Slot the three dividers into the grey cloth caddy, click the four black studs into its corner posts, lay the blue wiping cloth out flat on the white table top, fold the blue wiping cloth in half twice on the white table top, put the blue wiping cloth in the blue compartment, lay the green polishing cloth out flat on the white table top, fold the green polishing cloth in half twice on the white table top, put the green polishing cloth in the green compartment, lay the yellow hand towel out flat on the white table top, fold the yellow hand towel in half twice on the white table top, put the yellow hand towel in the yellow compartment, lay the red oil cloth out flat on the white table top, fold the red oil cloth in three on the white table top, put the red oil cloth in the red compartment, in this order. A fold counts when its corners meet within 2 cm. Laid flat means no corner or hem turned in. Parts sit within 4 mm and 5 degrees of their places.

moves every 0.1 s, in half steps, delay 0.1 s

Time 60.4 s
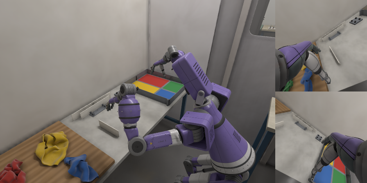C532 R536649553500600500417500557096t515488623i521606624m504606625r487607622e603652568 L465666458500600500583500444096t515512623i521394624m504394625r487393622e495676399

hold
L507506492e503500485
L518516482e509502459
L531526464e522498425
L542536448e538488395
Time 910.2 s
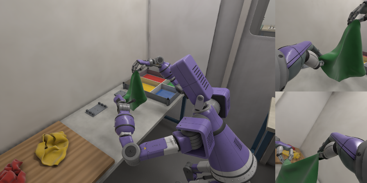C532 R489641549431566471435426485000t515541625i521552626m503551627r487547621e587678549 L468681508517569570567544440000t514456622i521445625m504446624r487449622e489681390

R480516529503530505500 L453466508501488531500
R478520530505532503500 L451466511499486531500
R477520526505530503500 L454468512498486529500
R477522524503530505500 L456466512500488529500
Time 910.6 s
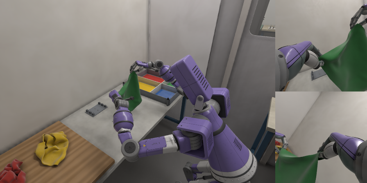C532 R484645556424564490435424498000t515541625i521552626m503551627r487547621e589682550 L456673510494571570561558446000t514456622i521445625m504446624r487449622e488679394

R477524524503530505500e502516498 L455464510499488531500
R476524522505530503500 L457464512499488531500
R476524522505532505500 L460464513501486531500
R474524520503532505500 L459464517501486531500
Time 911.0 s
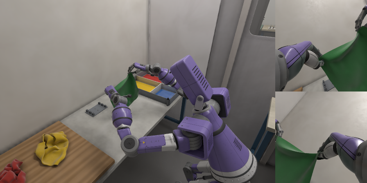C532 R479650562422562509439422510000t515541625i521552626m503551626r487547621e589686549 L446665512472568568551570450000t514456622i521445625m504446624r487449622e487677399

R474522520503530505500 L459464519498488529500e499488533
R479518517505526503500m501493496 L469468515499490523500
R486516511504518501500 L479476509500492516500
R493508506502510502500 L489486505500496510500
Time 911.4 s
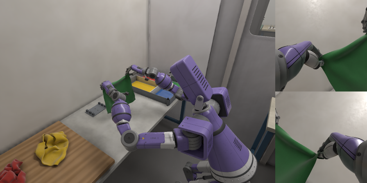C532 R474655567424559527445419521000t515541625i521552626m503551626r487547621e583692544 L437657516453561564539579454000t514456622i521444625m504446624r487449622e487675406

hold
hold
hold
hold
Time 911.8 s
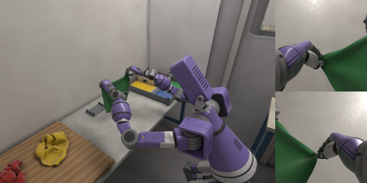C532 R473656567425558531447419522000t516541625i521552626m504551626r487547621e582693543 L435656517449559563536581454000t514456622i521444625m504446624r487449622e487675408

hold
hold
hold
hold
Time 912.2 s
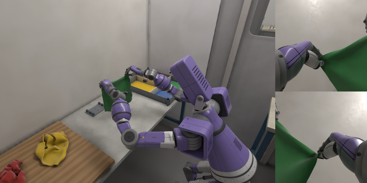C532 R473656567425558531447419522000t516541625i521552626m504551626r487547621e582693543 L435656517449558563536581454000t514456622i521444625m504446624r487449622e487675408

hold
hold
hold
hold
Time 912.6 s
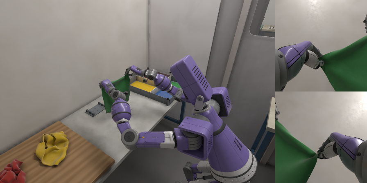C532 R473656567425558531447419522000t516541625i521552626m504551626r487547621e582693543 L435656517449558563536581454000t514456622i521444625m504446624r487449622e487675408

hold
hold
hold
hold
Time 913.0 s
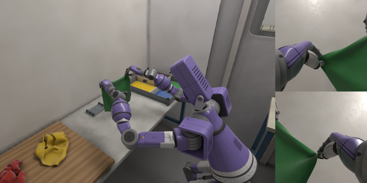C532 R473656567425558531447419522000t516541625i521552626m504551626r487547621e582693543 L435656517449558563536581454000t514456622i521444625m504446624r487449622e487675408

hold
hold
hold
hold
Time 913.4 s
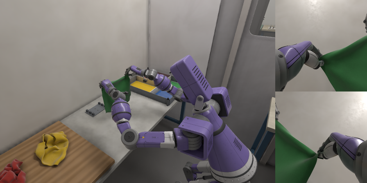C532 R473656567425558531447419522000t516541625i521552626m504551626r487547621e582693543 L435656517449558563536581454000t514456622i521444625m504446624r487449622e487675408

hold
hold
hold
hold
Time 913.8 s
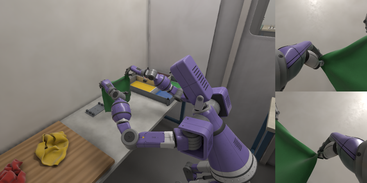C532 R473656567425558531447419522000t516541625i521552626m504551626r487547621e582693543 L435656517449558563536581454000t514456622i521444625m504446624r487449622e487675408

hold
hold
hold
hold
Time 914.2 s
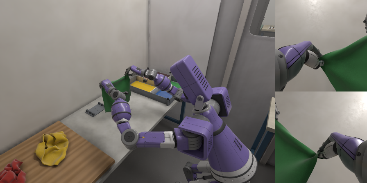C532 R473656567425558531447419522000t516541625i521552626m504551626r487547621e582693543 L435656517449558563536581454000t514456622i521444625m504446624r487449622e487675408

hold
hold
hold
hold
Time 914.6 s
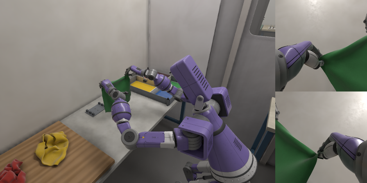C532 R473656567425558531447419522000t515541625i521552626m504551626r487547621e582693543 L435656517449558563536581454000t514456622i521444625m504446624r487449622e487675408

hold
hold
hold
hold
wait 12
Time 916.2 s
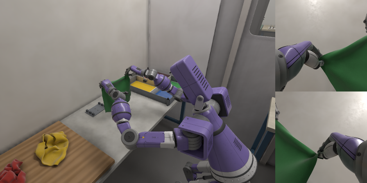C532 R473656567425558531447419522000t515541625i521552626m504551626r487547621e582693543 L435656517449558563536581454000t514456622i521444625m504446624r487449622e487675408

hold
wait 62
R511500493500494498500 L510502492497500497500
R523500485500486498500 L521502483492500493500
R539502473502478498500 L535498474490502492500
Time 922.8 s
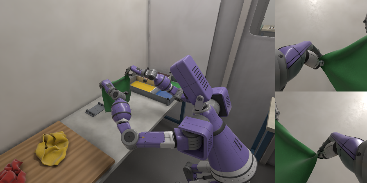C532 R473656567424558529446419522000t515541625i521552626m504551626r487547621e582693543 L436656516450559563537580454000t514456622i521444625m504446624r487449622e487675407

R550502466501472496500 L546498467485502489500
R553500464499470496500 L551500462483500487500
R555498461499468496500 L553498462485502487500e500472463
R553498464499468496500 L551498462485502487500
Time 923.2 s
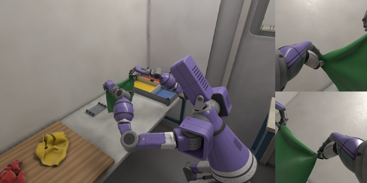C532 R483656560421560516441420511000t515541625i521552626m504551626r487547621e593693549 L445656509454569557542573446000t514456622i521444625m504446624r487449622e487671401

R553498464499468496500 L551498462482502485500
R553502464499468496500 L550498466482502485500
R554502465499468496500 L548498467483502487500
R554502465500470498500 L549500464485500489500
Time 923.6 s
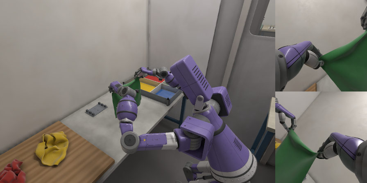C532 R494656551421562497438421498000t515541625i521552626m504551626r487547621e605691553 L457656501462579548548561438000t514456622i521444625m504446624r487449622e487666394

R554502465500472498500 L552502460488500490500
R554504465501472496500 L552502460490500492500e506482470
R556504465501472496500 L551502462490500492500
R554504465500474498500 L551504464490500492500
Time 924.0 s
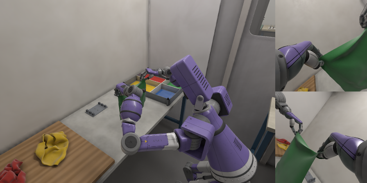C532 R506657543425563482438423485000t515541625i521552626m504551626r487547621e614691554 L468657492468585541552552432000t514456622i521444625m504446624r487449622e488663389

R554504465502474498500 L551506464490500492500
R553502464501474496500 L549504464490502492500
R551500464501474496500 L546504465490502492500
R542502470500478498500 L539502471492500493500
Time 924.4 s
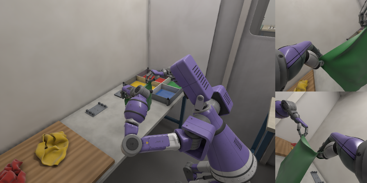C532 R517658535430565469441424473000t515541625i521552626m504551626r487547621e620693554 L480658484473590535555544429000t514456622i521444625m504446624r487449622e489660385

R530502477500486498500 L528502479493500495500
R518502488500492498500 L516502488
hold
L500500500500500498500
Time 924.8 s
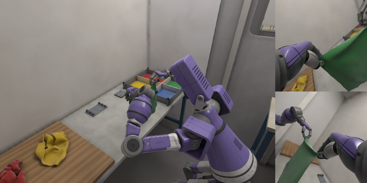C532 R524658530435566462443425467000t515541625i521552626m504551626r487547621e622694554 L486658479476592531556539427000t514456622i521444625m504446624r487449622e490659383

hold
hold
B494500500
B480501500
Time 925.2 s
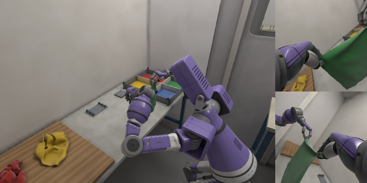C532 R524658530435566462443425467000t515541625i521552626m504551626r487547621e622694554 L486658479477592531556539427000t514456622i521444625m504446624r487449622e490659383

B465501499
B454501499
B451500499
B458500500
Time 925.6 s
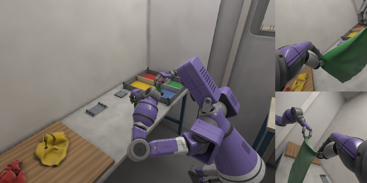C532 R535658523435566462443425467000t515541625i521552626m504551626r487547621e633694546 L496658472477592531556538427000t514456622i521444625m504446624r487449622e500659375

B473500500
B489501500
hold
hold
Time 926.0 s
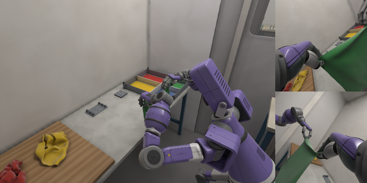C532 R546658514435566462443425467000t515541625i521552626m504551626r487547621e644694538 L508658463476592531556539427000t514456622i521444625m504446624r487449622e511659367

hold
hold
R502498498
L498500500
